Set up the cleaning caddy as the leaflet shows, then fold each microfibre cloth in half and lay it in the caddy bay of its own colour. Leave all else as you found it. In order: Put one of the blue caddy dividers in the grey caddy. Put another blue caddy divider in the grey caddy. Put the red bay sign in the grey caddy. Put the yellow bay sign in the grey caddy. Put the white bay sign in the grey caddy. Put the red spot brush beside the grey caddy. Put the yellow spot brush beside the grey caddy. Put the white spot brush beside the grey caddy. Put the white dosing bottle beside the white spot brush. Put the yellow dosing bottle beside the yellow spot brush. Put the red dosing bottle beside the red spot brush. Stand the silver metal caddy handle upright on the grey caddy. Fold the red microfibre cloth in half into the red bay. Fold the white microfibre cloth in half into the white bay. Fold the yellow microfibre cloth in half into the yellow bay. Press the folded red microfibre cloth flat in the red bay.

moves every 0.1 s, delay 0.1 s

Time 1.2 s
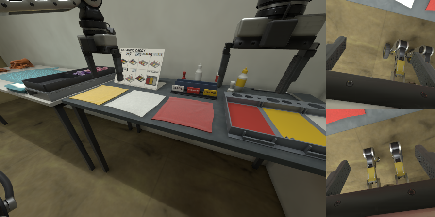C531 R548528316500600500593500462110e589505266 L448532352500600500593500462110e407494295 E523531

hold
L498498504502500499500
L494496511505499498500
L489493520509499497500
L485491527512498496500
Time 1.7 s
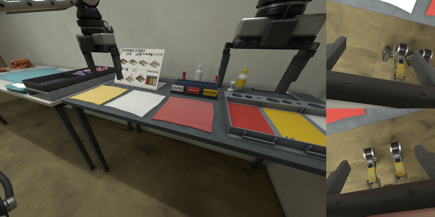C531 R548528316500600500592500462110e589505266 L447532354501600504593500463110e406495295 E523531

L483489531515498494500
L482487533516498494500
L482486532515498495500
L482486531515498495500
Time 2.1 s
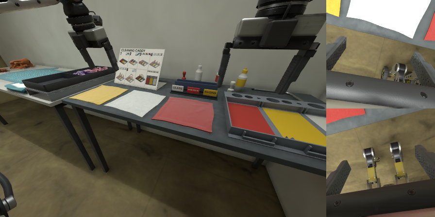C531 R548528316500600500592500462110e589505266 L439526368509596526594501466110e403497294 E523531

L481487532515498495500
L480487533515498494500
L481488533516498494500
L482488533516498495500
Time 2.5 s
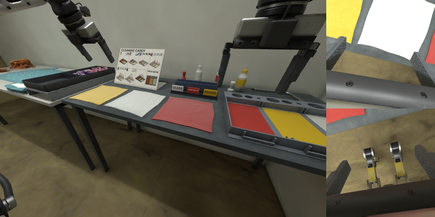C531 R548528316500600500592500462110e589505266 L430521382516587547595500468110e400500294 E523531

L485489527513498496500
L490492519509499497500
L494495510505499498500
hold
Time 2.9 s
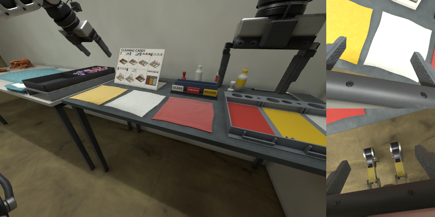C531 R548528316500600500592500462110e589505266 L425517392519577561595500470110e398503295 E523531

hold
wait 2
E497501
E481505
E452512
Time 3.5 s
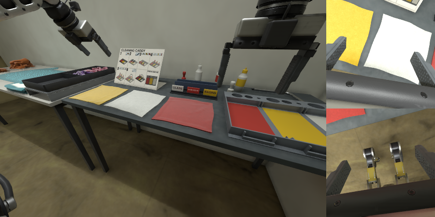C531 R548528316500600500593500462110e589505266 L424516392519576562596500471110e398504294 E523531

E418520
E387527
E367532
E360534
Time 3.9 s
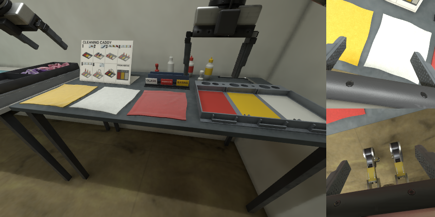C535 R522527326500600500599500490110e576504290 L382515365501576564600500499110e384502264 E506535

E367532
E388527
E421519
hold
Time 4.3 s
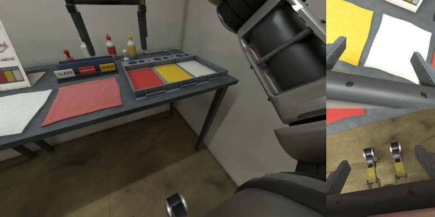C543 R467524324500600500589500545110e531501322 L328512280466576555585500553110e385500197 E474543

hold
hold
hold
hold
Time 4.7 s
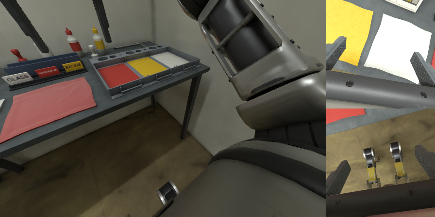C545 R454523318500600500582500558110e518501326 L322512255458576549576500565110e391499180 E465545

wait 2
R500499500 L500498500
R500494500e500494500 L500494500e500494500
R500486500e500486500 L500487500e500487500
R500479500e500480499 L500479500e500480501
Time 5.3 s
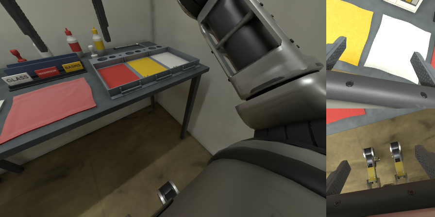C545 R453523318500600500581500558110e517501326 L322511254458577549576500565110e391500180 E465545

R500475500e499477498 L500474500e501477503
R500476500e499478499 L500476500e500478502
R500478500e499479500 L500478500e500479500
R500480500e500479500 L500480500e500479500
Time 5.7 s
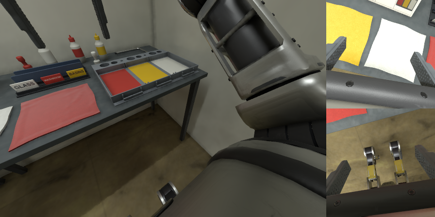C545 R453521318500600500581500558110e517500326 L322510254458577549576500565110e391498181 E465545

R500480500e500480500 L500480501e500480500
R500480500e500480500 L500480500e500480500
R500480500e500480500 L500480500e500480500
R500481500e500480500 L500481500e500480499
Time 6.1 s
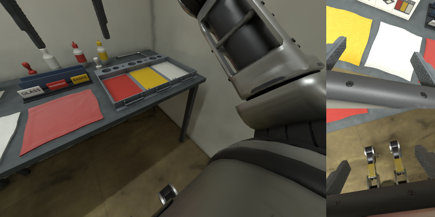C545 R453521318500600500581500558110e517500326 L322510254458577549576500565110e391498181 E465545

R500480500e500480500 L500480500e500480500
R500482500e500481501 L500482500e499481499
R500487500e501484503 L500487500e499484497
hold
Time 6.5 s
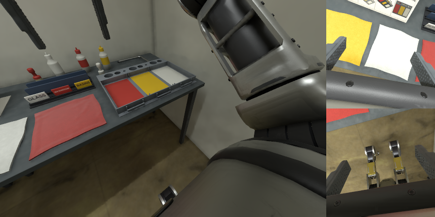C545 R453522318500600500581500558110e517501326 L322510254458576549576500565110e391499181 E465545

hold
hold
hold
hold
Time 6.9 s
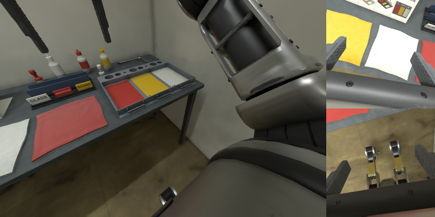C545 R453523318500600500581500558110e517501327 L322512254458576549576500565110e391499180 E465545

hold
R499500498499500501500
R497501496497500502500
R496502493495500503500
R494502488493501504500e503501502
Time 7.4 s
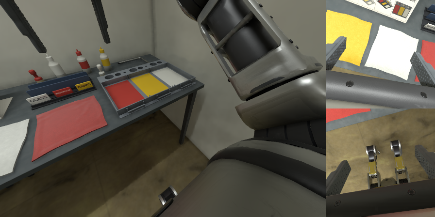C545 R453524317499600498581502558110e517501327 L322512254458576549576500565110e391499180 E465545

R491501483490502506500e505501503
R490500479486502508500e506504504
R489498475483502509500e506507505
R488495471480504509500e506507506
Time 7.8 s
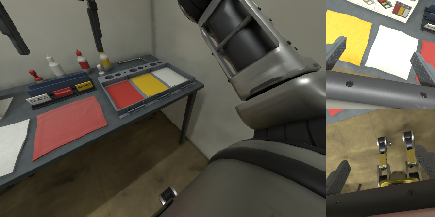C545 R449524311490598483582518555110e519503328 L322512254458576549576500565110e391499180 E465545

R488490467476505509500e508507507
R488485465473506509500e509509507
R489478464470508508500e510511507
R490470464466510507500e511512508
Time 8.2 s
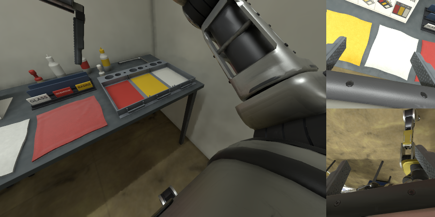C545 R444520297475585453581544538110e522506331 L322512254458576549576500565110e391499180 E465545

R492462467463511505500e512512508
R494455473459511503500e512513508
R495448480456512500500e513514508
R496443490453512496500e514514508
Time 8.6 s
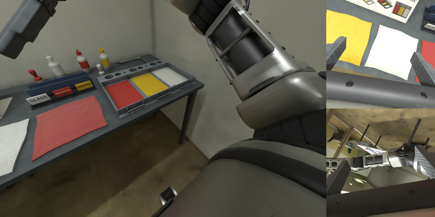C545 R441507284462555425580560503110e527510334 L322511254458576549576500565110e391499180 E465545

R497441502451512493500e515514508
R497442516449512490500e516516507
R496447529448512487500e517516506
R495454542447512485500e518516506
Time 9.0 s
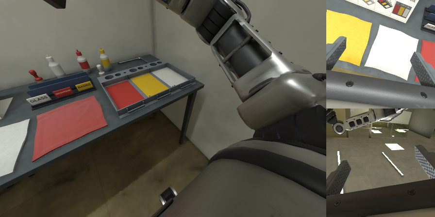C545 R439480283447493416580530447110e533516337 L322512254458576549576500565110e391499180 E465545

R495464553447511483500e519516505
R495478561447510482500e520516504
R495492566448510481500
R497505567450510480500
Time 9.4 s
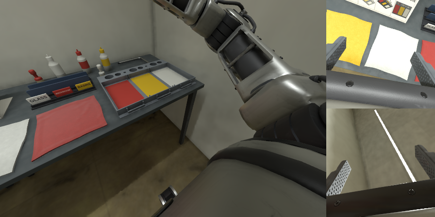C545 R437465304427454448568462437110e541522339 L322511254458577549576500566110e391499180 E465545

R500520565451509479500
R503533559451508478500
R505545551453508478500e522512499
R509554541455507477500e520513498
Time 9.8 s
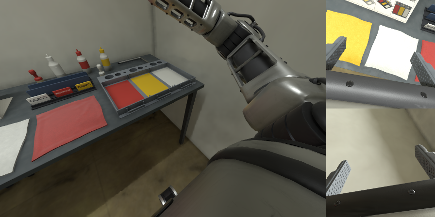C545 R436470329411457488545415472110e551527339 L322511254458576549576500565110e391499180 E465545

R513561531457506477500e520512497
R517565521459506476500e520508496
R521565510461506476500e519506496
R525565501464506476500e518505495
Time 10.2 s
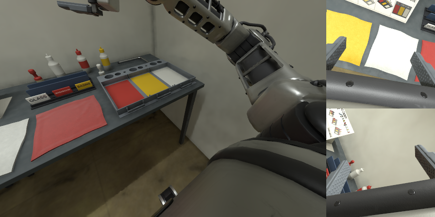C545 R442497346402498517509408538110e560531338 L322511254458576549576500565110e391499180 E465545

R529562493467505476500e517505495
R532558487470505477500e516506495
R533551483473504478500e515504495
R534546480476503478500e513503495
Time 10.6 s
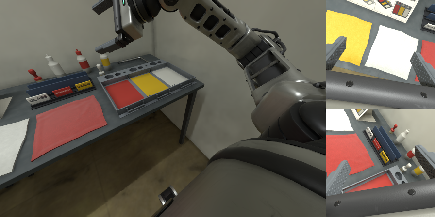C545 R452521344408536517488435575110e568534336 L322511254458577549576500565110e391499180 E465545

R534540478479502479500e511503496
R534534478482502481500e510503495
R532528479484502482500e509502496
R529522481487502484500e507501497
